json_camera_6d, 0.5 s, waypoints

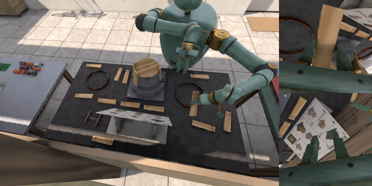R 243 -128 773, -16 92 35, 69 36 -62, 30. L 332 62 791, -34 27 90, -94 -6 -34, 39. Base. Camera 943, -6 -52 -85
{"right": {"position": [0.243, -0.128, 0.773], "rotation": [0.702, -0.145, 0.698, 0.695, 0.356, -0.625], "gripper": 0.030}, "left": {"position": [0.332, 0.062, 0.791], "rotation": [0.036, 0.961, -0.274, -0.940, -0.061, -0.336], "gripper": 0.039}, "base": [0.000, 0.000, 0.000]}

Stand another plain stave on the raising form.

{"right": {"position": [0.267, -0.112, 0.770], "rotation": [0.898, 0.006, 0.441, 0.425, 0.255, -0.869], "gripper": 0.030}, "left": {"position": [0.262, -0.005, 0.783], "rotation": [0.047, 0.991, -0.129, -0.898, -0.014, -0.439], "gripper": 0.029}, "base": [0.000, 0.000, 0.000]}
